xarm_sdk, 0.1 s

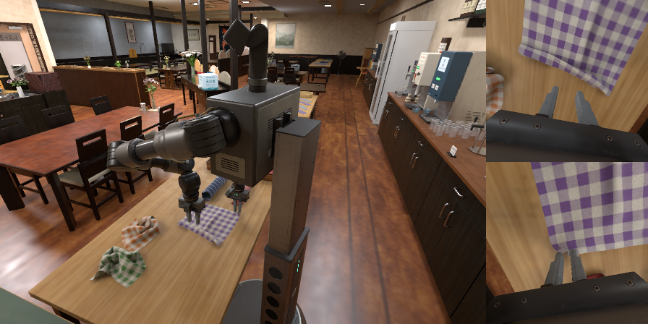R 218 -122 26, -1 8 -100, 98 19 0, 15. L 293 127 98, 0 0 -100, -98 -20 0, 33. Base. Camera -363 745 841, 48 -76 -45, -84 -54 0
right.set_servo_cartesian([217.8, -122.4, 26.4, 179.8, -4.9, 100.9])
right.set_gripper_position(113)
left.set_servo_cartesian([293.4, 126.8, 97.7, 179.9, 0.3, -78.6])
left.set_gripper_position(255)
base.move(0.0, 0.0, 0.0)

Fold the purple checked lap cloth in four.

right.set_servo_cartesian([214.9, -124.4, 25.4, 179.9, -4.9, 100.9])
right.set_gripper_position(168)
